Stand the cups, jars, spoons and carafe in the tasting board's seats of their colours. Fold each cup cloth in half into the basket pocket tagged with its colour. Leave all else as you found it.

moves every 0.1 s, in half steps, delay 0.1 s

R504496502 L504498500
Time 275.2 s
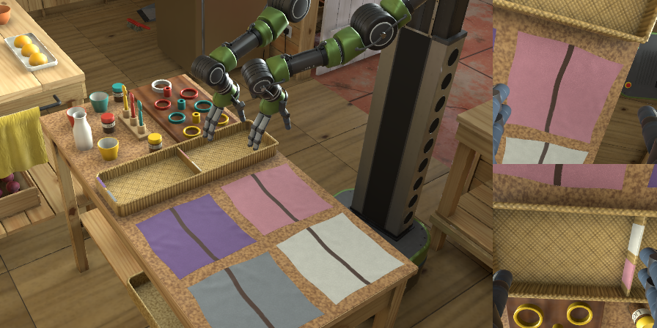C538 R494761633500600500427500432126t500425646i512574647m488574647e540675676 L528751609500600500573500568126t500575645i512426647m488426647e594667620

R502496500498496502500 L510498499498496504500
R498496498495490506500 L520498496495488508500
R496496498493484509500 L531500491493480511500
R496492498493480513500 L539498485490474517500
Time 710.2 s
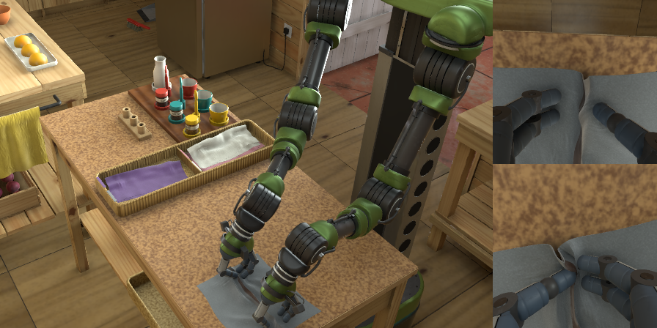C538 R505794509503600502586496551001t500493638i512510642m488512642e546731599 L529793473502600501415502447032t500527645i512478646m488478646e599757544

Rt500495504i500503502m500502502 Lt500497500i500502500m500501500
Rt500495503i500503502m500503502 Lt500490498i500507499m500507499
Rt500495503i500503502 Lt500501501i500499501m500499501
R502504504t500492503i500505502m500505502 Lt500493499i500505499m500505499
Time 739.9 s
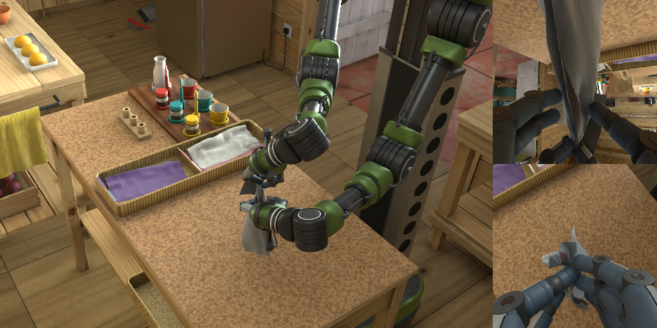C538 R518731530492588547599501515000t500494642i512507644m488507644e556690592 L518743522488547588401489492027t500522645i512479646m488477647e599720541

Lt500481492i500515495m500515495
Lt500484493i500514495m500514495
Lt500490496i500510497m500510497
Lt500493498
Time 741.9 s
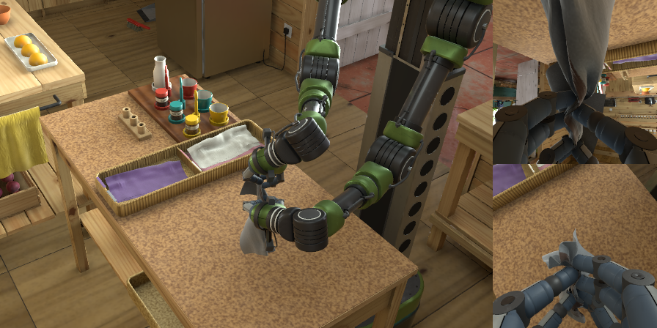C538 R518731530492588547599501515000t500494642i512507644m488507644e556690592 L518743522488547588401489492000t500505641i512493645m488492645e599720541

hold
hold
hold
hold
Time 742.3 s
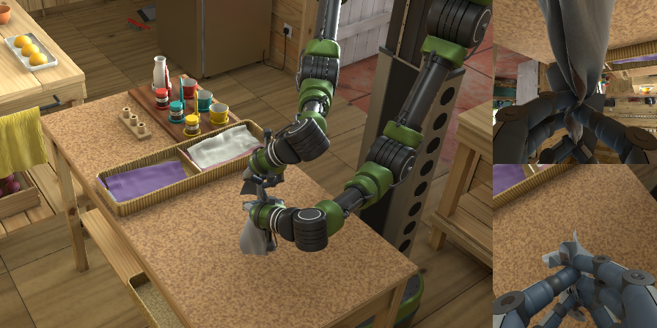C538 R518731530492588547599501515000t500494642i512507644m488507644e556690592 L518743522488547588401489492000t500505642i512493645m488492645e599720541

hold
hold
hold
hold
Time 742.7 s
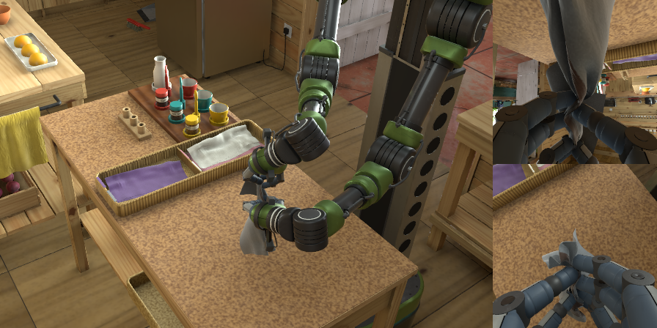C538 R518731530492588547599501515000t500494642i512507644m488507644e556690592 L518743522488547588401489492000t500505642i512493645m488492645e599720541

hold
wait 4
Rt500508496i500493497m500493497
Rt500497501i500502500m500502500
Rt500488503i500511502m500510502
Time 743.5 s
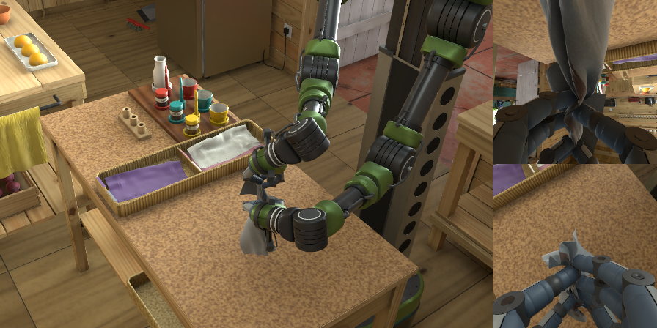C538 R518731530492588547599501515000t500494642i512507644m488507644e556690592 L518743522488547588401489492000t500505641i512493645m488492645e599720541

Rt500485504i500512502m500512502
Ri500511502
Rt500494501i500505501
hold
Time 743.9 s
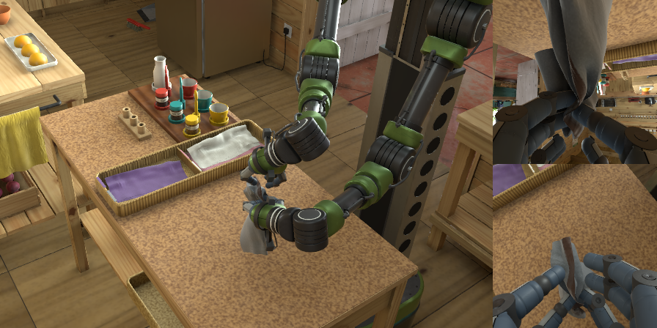C538 R518731530492588547599501515021t500480645i512518646m488518646e556690592 L518743522488547588401489492000t500505641i512493645m488492645e599720541

Rt500497500i500503500m500503500
R502490500t500491500i500509500m500509500
R503480494t500497500i500503500m500503500
R502468496496500500500t500493500i500508500m500508500
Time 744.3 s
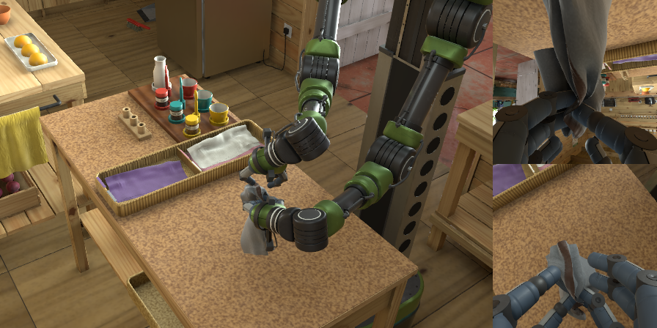C538 R518731530492588547599501515032t500475645i512523647m488523646e556690592 L518743522488547588401489492000t500505641i512493645m488492645e599720541

R502462502490500501500t500498500i500503500m500503500
R499460514478500500500t500495500i500505500m500505500
R498460526470498501500t500498500
R495466534462498501500t500497500i500503500m500503500
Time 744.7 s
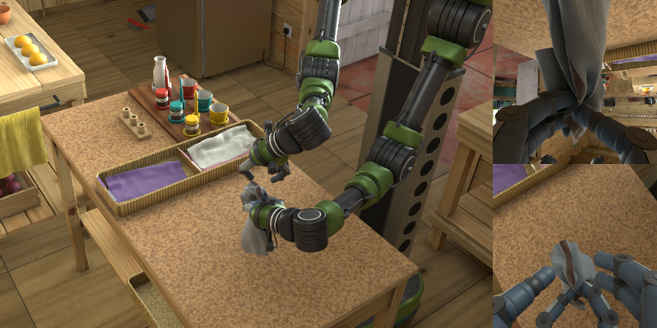C538 R518725530492591540599502515041t500470645i512528647m488528646e556691593 L518743522488547588401489492000t500505641i512493645m488492645e599720541

R494472540460498498500t500498500i500503500m500503500
R492484543458498496500t500498500
R492496547458498494500t500498500i500502500m500502500 L502496502496498500500
R487506555457498490500t500497500i500502500m500502500 L502490500492498499500
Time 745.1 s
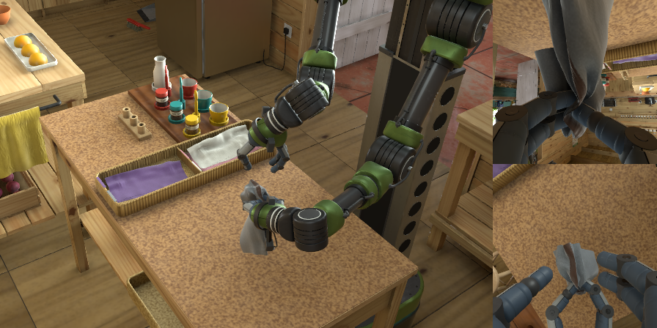C538 R517722535492598519599505516046t500468645i512531647m488531646e556704602 L518743522488547588401489492000t500505641i512493645m488492645e599720541

R484514565457496488500i500502500m500502500 L504486500488498501500
R479520572455494486500t500497500i500503500m500503500 L504482500484498501500
R479526574455492486500 L504478500480498500500
R479528572453492486500t500497500i500503500m500504500 L502476500478498500500
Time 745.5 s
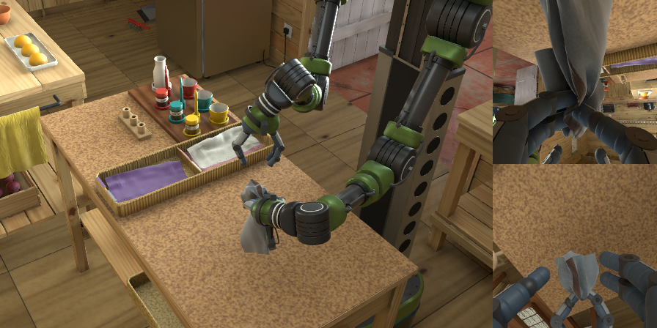C538 R515724544498600494598503517051t500465645i512533647m488533646e555716616 L519741522487553584401489491000t500505641i512493645m488492645e600721542

R480530566453492486500m500503500 L504474500478498500500
R485530557453492486500t500497500i500504500m500503500 L504476500478498500500
R488532545455494486500i500503500m500502500 L504476500478498498500
R493532530457496488500t500497500i500504500m500503500 L502478502480498498500
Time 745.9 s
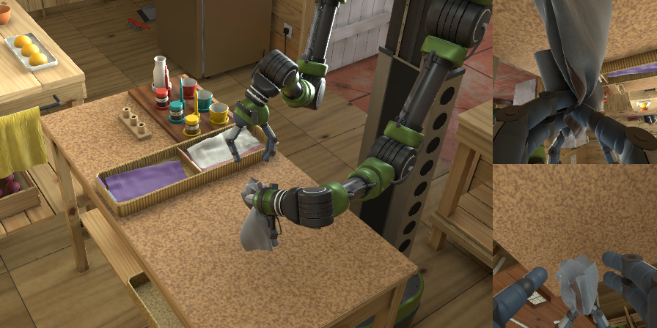C538 R512729553506595469598501521057t500462645i512537647m488537646e555727635 L519738521486562577401487492000t500505641i512493645m488492645e601722544

R498536518461496488500 L502478502480498498500
R501542508461496488500t500496500i500503500m500504500 L502478504480498498500
R503550506461498488500t500498500 L502478504480498498500
R503558506461498490500t500496500i500504500m500504500 L501478506480498498500
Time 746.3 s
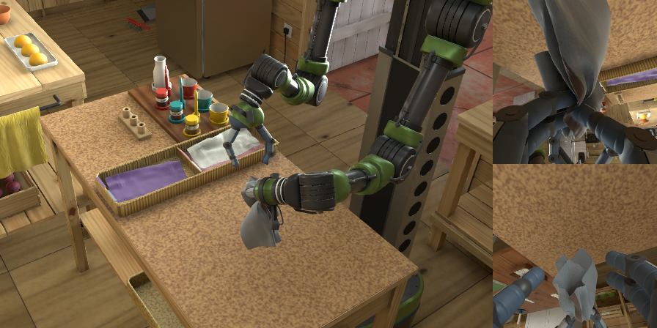C538 R512735555512585449597500523064t500459645i512540647m488540646e558733649 L519735521485571569401487492000t500505641i512493645m488492645e601723545

R503562506461498490500t500498500i500502500m500502500 L503478506478498498500
R499566506461498490500t500496500i500504500m500503500 L503478506478498498500
R498566504461498490500i500502500 L503478506478498498500
R498566504463500491500t500496500i500504500m500504500 L503478506480498498500
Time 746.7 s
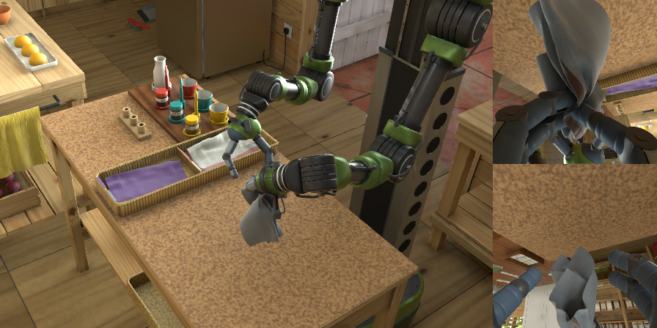C538 R512745555517572433597500525070t500456645i512543647m488543646e564736662 L519732521485579560401487492000t500505641i512493645m488492645e601723547

R500564504465500491500t500498500i500502500 L501480506480498496500
R502560502469500491500t500497500i500503500m500503500 L501482506482498496500
R502554502472500494500m500502500 L501484506484498497500
R504548502476500494500t500498500i500503500m500502500 L503486506486498499500
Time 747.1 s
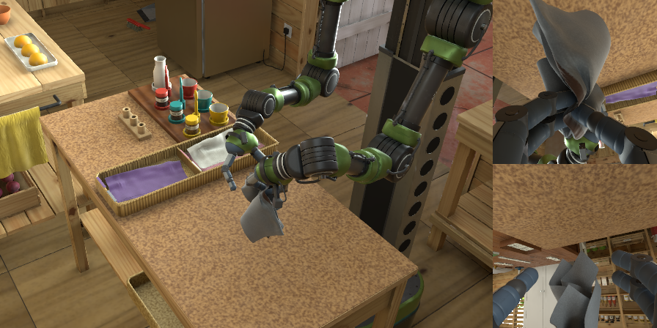C538 R512755555521557421597500526076t500453645i512546647m488546646e569737670 L520729522486585551401488492000t500505641i512493645m488492645e600724548

R504540502478500494500i500502500 L503488506488498499500
R502528504484500497500 L504490504490500499500
L502494502
hold
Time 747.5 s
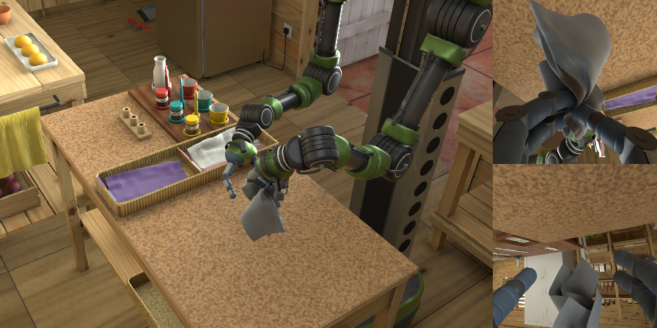C538 R512761555523548415597500526079t500451645i512548647m488547646e572737673 L520728522486588546401488492000t500505641i512493645m488492645e600724549

hold
R502500500
hold
hold
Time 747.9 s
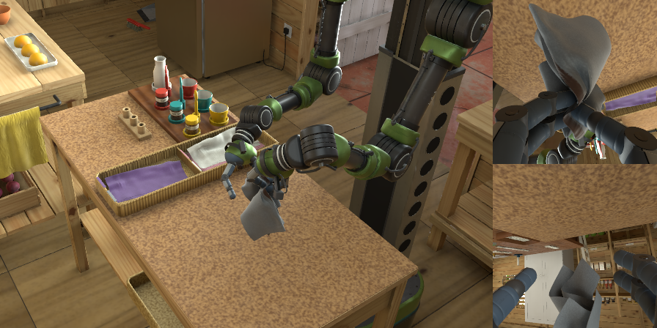C538 R512761555523547415597500526079t500451645i512548647m488547646e572737674 L520728522486588545401488493000t500505641i512493645m488492645e599724549

hold
hold
R502500500
hold
hold
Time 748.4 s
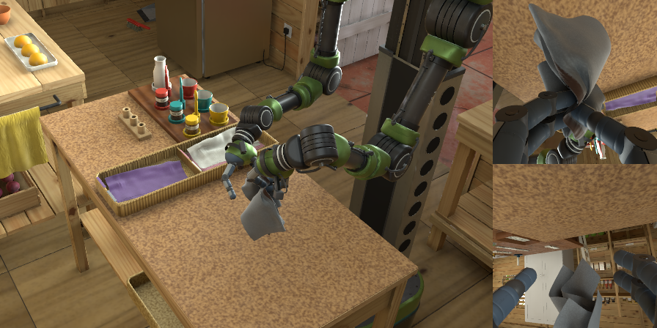C538 R512762555523547415597500526079t500451645i512548647m488547646e572737673 L520728522486588545401488493000t500505641i512493645m488492645e599724549

hold
hold
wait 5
L502498502504508500500
L500496502506516501500
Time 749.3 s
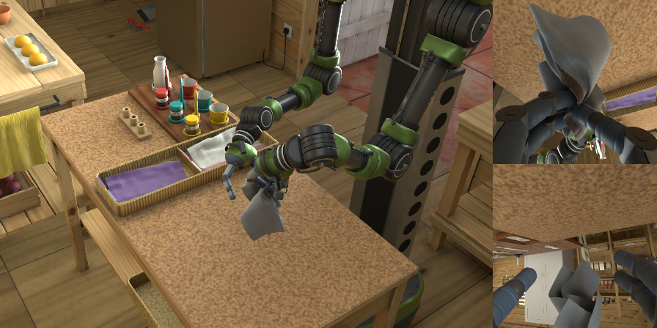C538 R512762555523547415597500526079t500451645i512548647m488547646e572737673 L520728522486588545401488493000t500505641i512493645m488492645e599724549

L500494500510526501500
L500494500512532501500
L500496500514536503500
L500494500516538503500
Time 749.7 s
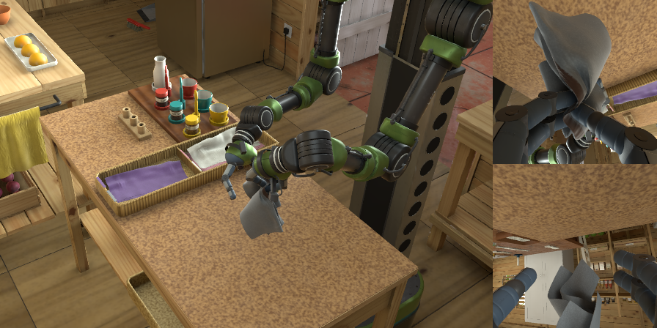C538 R512762555523547415597500526079t500451645i512548647m488547646e572737673 L520727522491586550401488504000t500505641i512493645m488492645e597722546

L500494500518540506500
L500492500520542506500
L500494500522540506500
L500494500521538508500
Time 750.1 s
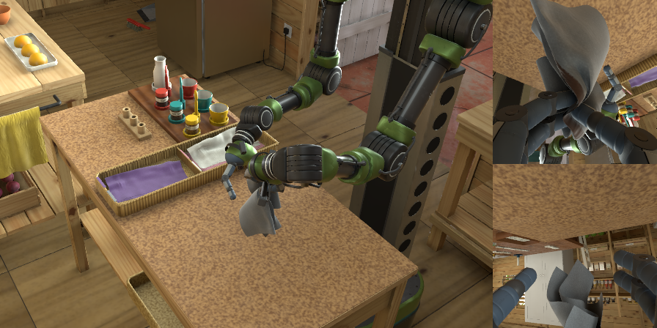C538 R512762555523547415597500526079t500451645i512548647m488547646e572737673 L520726522502581559404485524000t500505641i512493645m488492645e593717541

L500494500521536508500
L500494500519532508500
L500494500517528508500
L500496502516522505500
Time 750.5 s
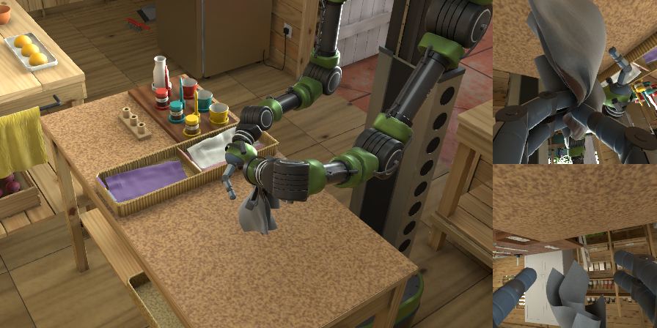C538 R512762555523547415597500526079t500451645i512548647m488547646e572737673 L520726522512574567411477540000t500505641i512493645m488492644e588712537

hold
L502498502506508503500
hold
hold
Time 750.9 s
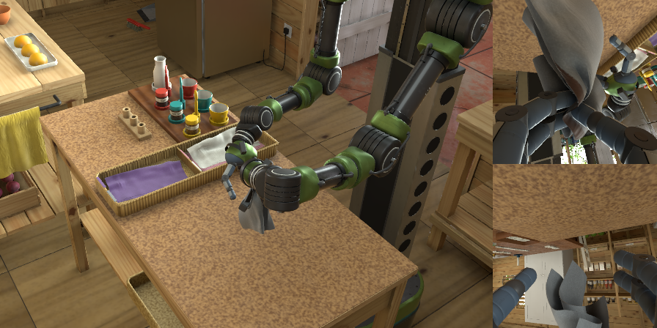C538 R512762555523547415597500526079t500451645i512548647m488547646e572737673 L520725522517569570416472547000t500505641i512493645m488492644e586708534

L502498502
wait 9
R499502492
R496504480500498500500
R491508467500494500500
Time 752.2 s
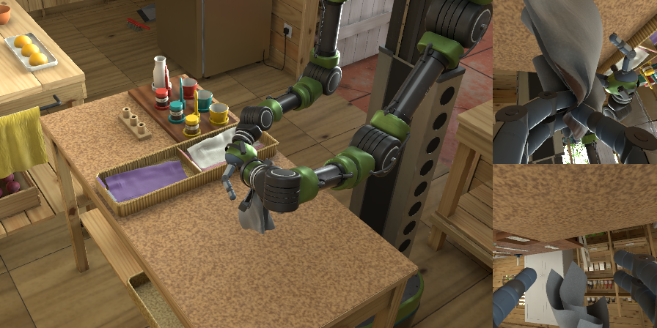C538 R512762554523547415597500526079t500451645i512548647m488547646e572737673 L520725522517569570417472548000t500505641i512493645m488492644e586708534

R486512459500492500500
R486514457500492500500
R486514457500494500500
R487512463500494500500
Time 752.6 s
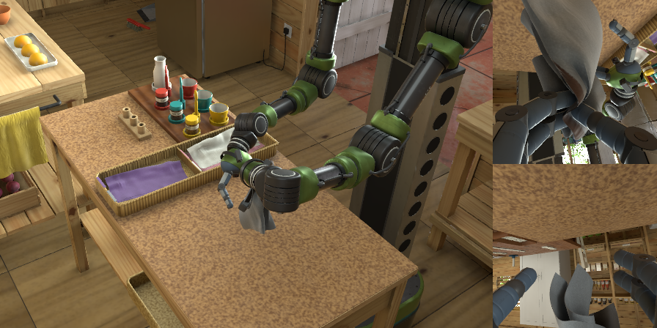C538 R510764548526547416596500530079t500451645i512548647m488547646e567736668 L520725522517569570417472548000t500505641i512493645m488492644e586708534

R491508469
R494504481
R497500490500498500500
R498500498
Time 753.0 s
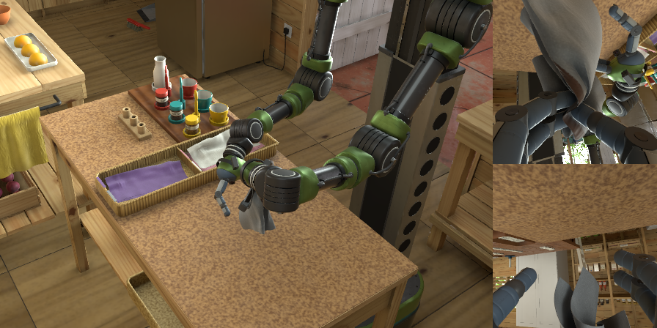C538 R508765543528547416595500532079t500451645i512548647m488547646e563736663 L520725522517569570417472548000t500505641i512493645m488492644e586708534

hold
hold
hold
R493496493500494498500t500504500i500496500m500496500
R483492484500490496500t500505500i500497500
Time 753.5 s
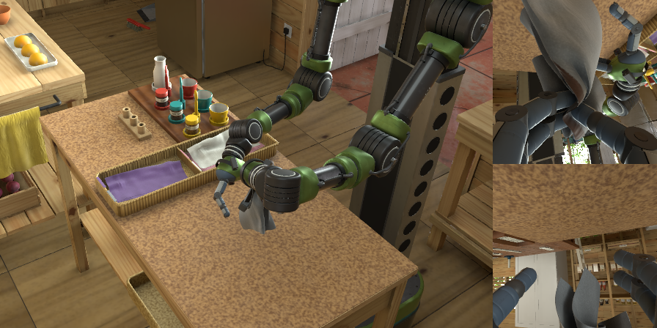C538 R508766542529547416595500532079t500451645i512548647m488547646e563736662 L520725522517569570417472548000t500505641i512493645m488492644e586708534

R472488475499484492500t500503500
R466488471499480490500t500508500i500492500m500491500
R465486469499478490500t500511500i500488500m500489500
R469484469501478490500t500512500i500488500m500488500
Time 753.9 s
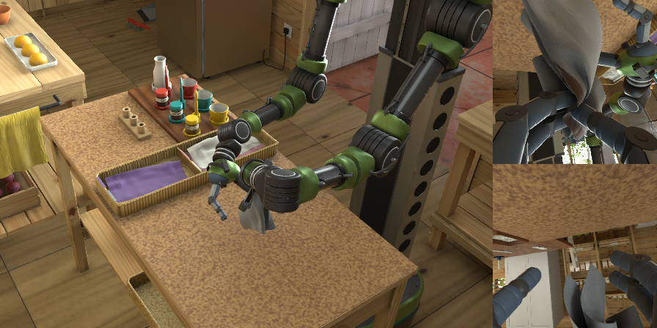C538 R504764538538545419591496540066t500458645i512542647m488541646e557734657 L520725522517569570417472548000t500505641i512493645m488492644e586708534

R477482470501480490500t500504500i500497500m500498500
R483482470501482490500t500507499i500495499m500494499
R489482469503482492500t500503500i500496500m500497500
R491482469503484492500t500505500i500491500m500491500
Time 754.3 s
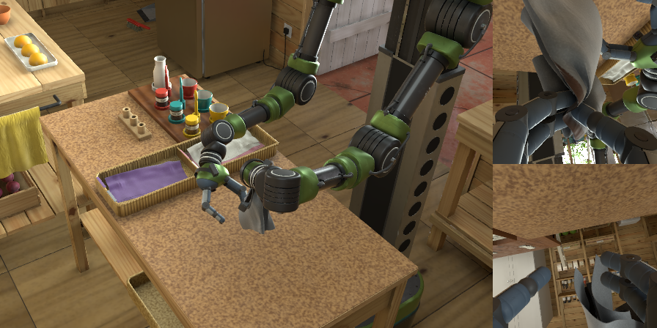C538 R500762533549543424586490550048t500468645i512533646m488532646e548731648 L520725522517569570417472548000t500505641i512493645m488492644e586708534

R493482467503484492500t500504500i500494500m500496500
R495484469503486492500t500504500i500495500m500496500
R498486474501488494500t500505500i500495500m500496500
R500488480501490494500t500504500i500495500
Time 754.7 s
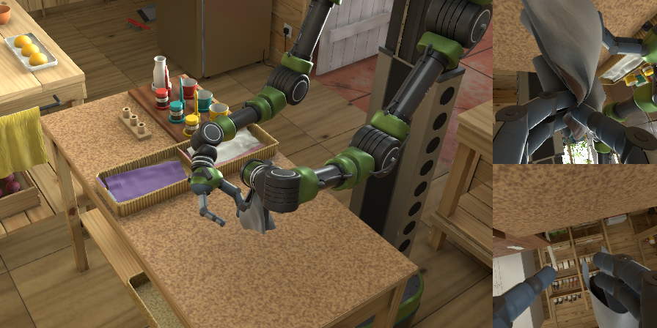C538 R499760528557542429581486557037t500473645i512526647m488527646e541726641 L520725522517569570417472548000t500505641i512493645m488492644e586708534

R501490488t500504500i500495500m500496500
R501494494500496498500t500502500i500498500m500499500
Rt500507498i500494498m500495499
Rt500501500i500499500m500498500
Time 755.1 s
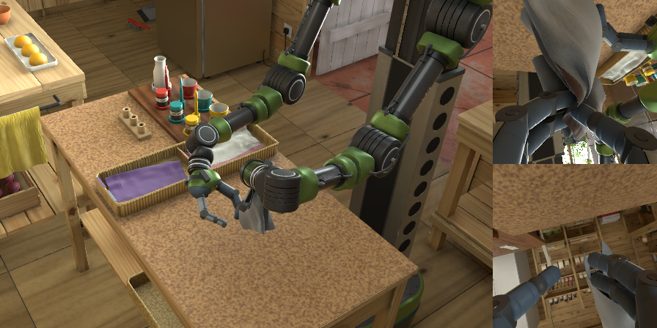C538 R499759526561540432578484560028t500477645i512522647m488523646e538724637 L520725522517569570417472548000t500505641i512493645m488492644e586708534

Rt500505499i500496499m500496499
Rt500498501i500502501m500500501
R502498502
R508500505
R514504505
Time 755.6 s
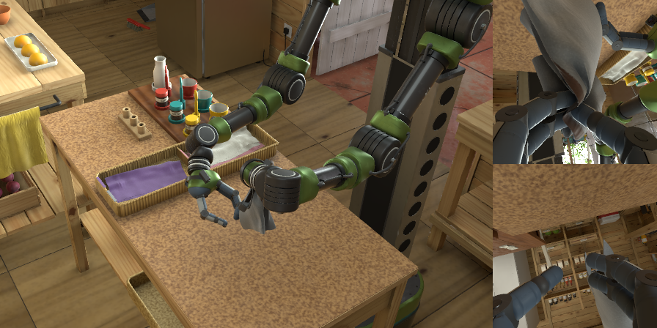C538 R499759526561540432578484560025t500479645i512520646m488521647e538723637 L520725522517569570417472548000t500505641i512493645m488492644e586708534

R518506506
R520506506
R520502502
R522498496m500499500
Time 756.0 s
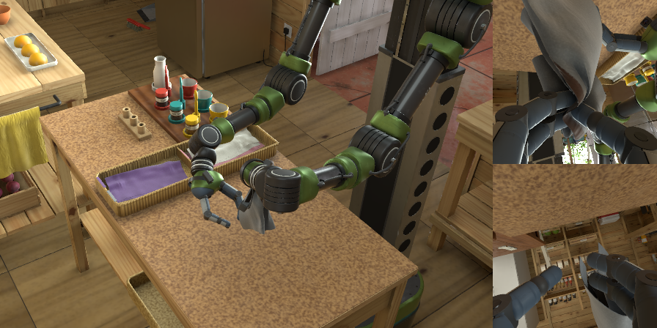C538 R501760526561540432578484560026t500478645i512521647m488521647e539724638 L520725522517569570417472548000t500505641i512493645m488492644e586708534

R525494488i500499500
R528492484
R528492482t500503499i500497499m500497499
R524492484t500501500i500499500m500499500
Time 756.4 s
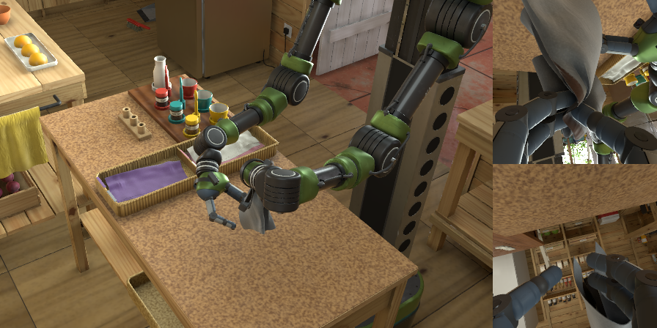C538 R505759524561541432578484560025t500478645i512520646m488520647e541725638 L520725522517569570417472548000t500505641i512493645m488492644e586708534

R517494489i500501500
Ri500501501
R504496498m500501500
hold
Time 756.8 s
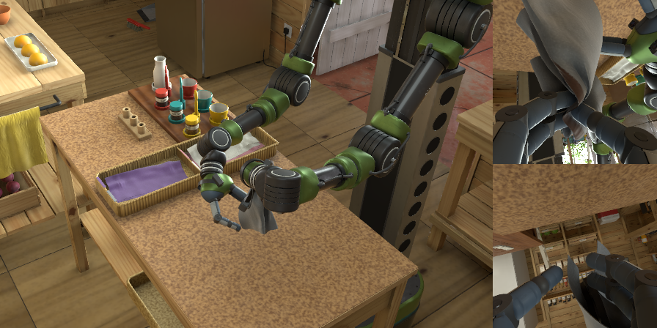C538 R507759522561541432578484560024t500479645i512520647m488519647e542725637 L520725522517569570417472548000t500505641i512493645m488492644e586708534

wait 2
Ri500498499m500499500
R500494502t500504500i500495499m500495500
R500492502i500494500
Rt500504500m500495500
Rt500504500i500496500m500495500
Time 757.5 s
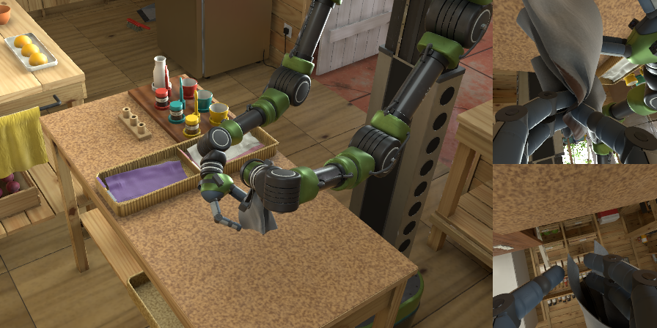C538 R507758522561540432578484560018t500482645i512516646m488517647e542725637 L520725522517569570417472548000t500505641i512493645m488492644e586708534

Rt500504500i500496500m500495500
R500498502t500504500
Rt500504499i500496499m500497499
Rt500502500i500499500m500499500
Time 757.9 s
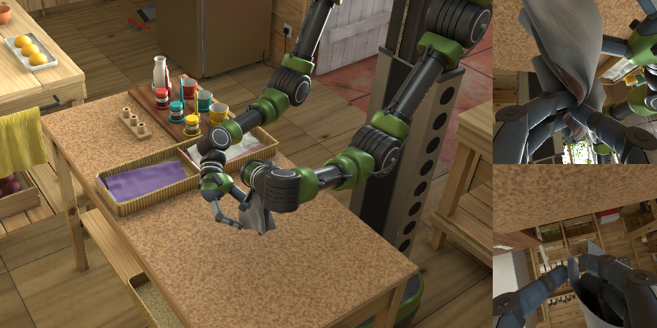C538 R507758522561540432578484560009t500486645i512512647m488512647e542725637 L520725522517569570417472548000t500505641i512493645m488492644e586708534

Rt500503499i500496499m500496499
Rt500506498i500494498m500494498
Rt500507497i500493498m500493498
Rt500507497i500494498m500494498
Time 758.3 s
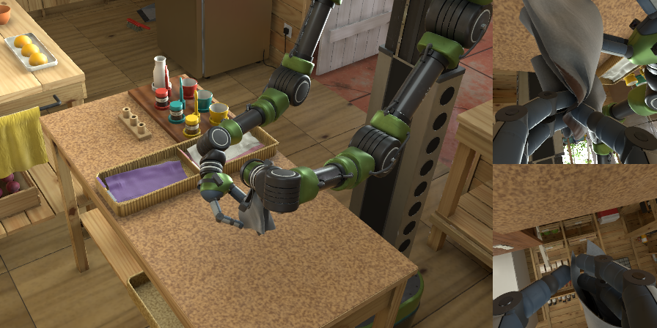C538 R507758522561540432578484560001t500490644i512508646m488508646e542725637 L520725522517569570417472548000t500505641i512493645m488492644e586708534

Rt500511494i500491496m500491496
Rt500515492i500488494m500488494
hold
hold
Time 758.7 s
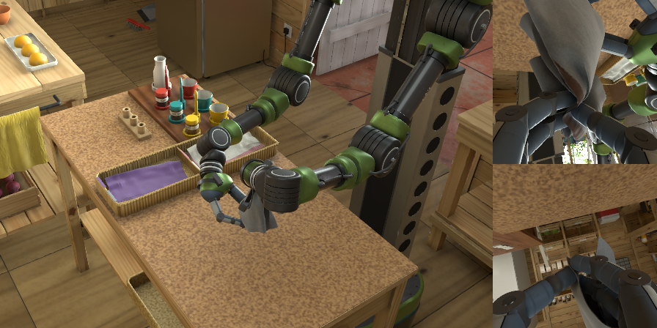C538 R507758522561540432578484560000t500495642i512504644m488504644e542725637 L520725522517569570417472548000t500505641i512493645m488492644e586708534

Rm500489495
hold
hold
hold
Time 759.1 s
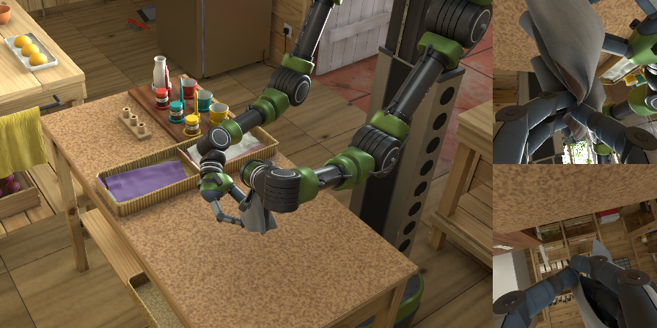C538 R507758522561540432578484560000t500495642i512504644m488504644e542725637 L520725522517569570417472548000t500505641i512493645m488492644e586708534

hold
hold
hold
hold
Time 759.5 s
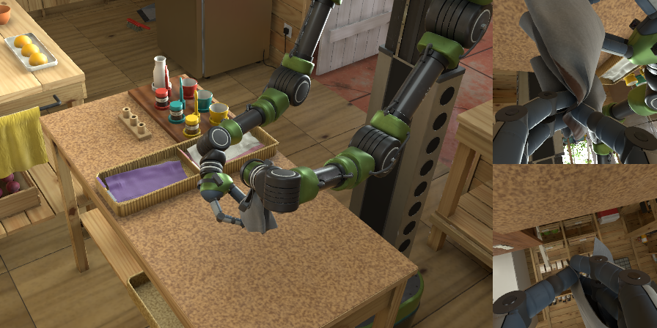C538 R507758522561540432578484560000t500495642i512504644m488504644e542725637 L520725522517569570417472548000t500505641i512493645m488492644e586708534

hold
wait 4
R499492510505502507500 L502502500500496498500
R496484518511504513500 L502506496500492496500
R494478526518506522500 L503512492501488492500
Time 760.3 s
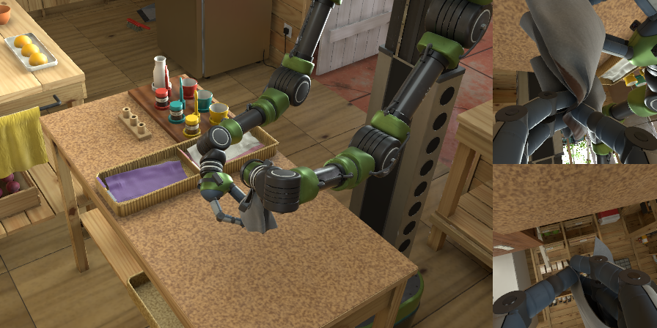C538 R507757522560542432579485560000t500495642i512504644m488504644e542725637 L520725522516569571416472547000t500505641i512493645m488492644e586708534

R491474529522506526500 L501514490501484492500
R491472533526508528500 L501518490501482490500
R489468533527508531500 L501520490501482490500
R489464533529508531500 L501522490501482490500
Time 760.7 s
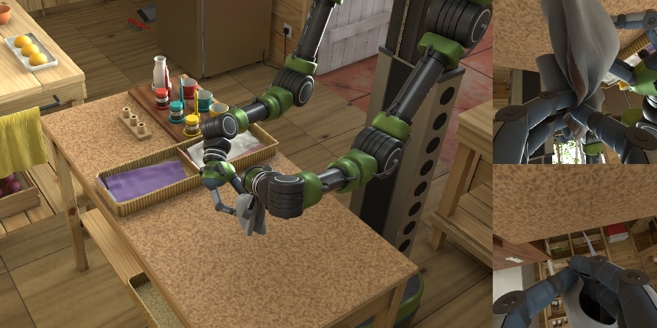C538 R505754527551558436583489555000t500495642i512504644m488504644e545727640 L520728520514568572411476539000t500505641i512493645m488492644e587709534

R491462533531508531500 L497522492503480490500
R497460534532508529500 L495526493505480488500
R501456532534506527500 L492530495507478487500
R503452530534506525500 L492534495507478487500
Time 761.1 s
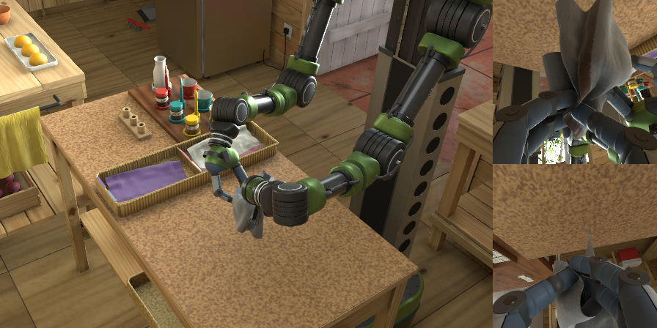C538 R504749532537575446586494550000t500495642i512504644m488504644e547727639 L519732519510565575406481529000t500505641i512493645m488493644e589710534

R505450529536506525500 L492536495509478487500
R507448529538508525500 L494530495507482489500
R509446529538508525500 L496524498507486491500
R512446527538506525500 L496514500t500495497i500506497m500504497
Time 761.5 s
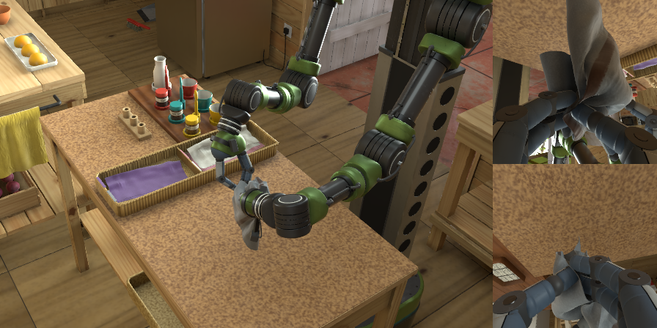C538 R504742537524589461589496546000t500496642i512504644m488504645e548726635 L517737517506561579402487518000t500505641i512493645m488493644e590711534

R510448523536506525500 Lt500504501i500498500m500498500
R511450517536506523500 L500500498502496498500t500519504i500484502m500484502
R511452513536506523500 L501496492t500513504i500490502m500491503
R511454511536506521500 L502496482504496498500t500517503i500484502m500486502
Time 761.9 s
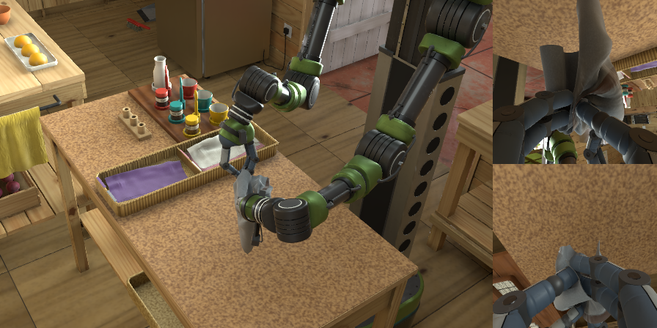C538 R505734540510597479591499542000t500496642i512504644m488504645e549723628 L517739517505560580402489514012t500515644i512486646m488485645e590711534

R513454511534506521500 L502496474506494497500t500505501i500495501m500495501
R513456509534504521500 L501496468509494495500t500511500i500489500m500489500
R513458509534504519500 L501494468509492495500t500503500i500497500m500497500
R509460509532506519500 L501494472509492495500t500507500i500493500m500493500
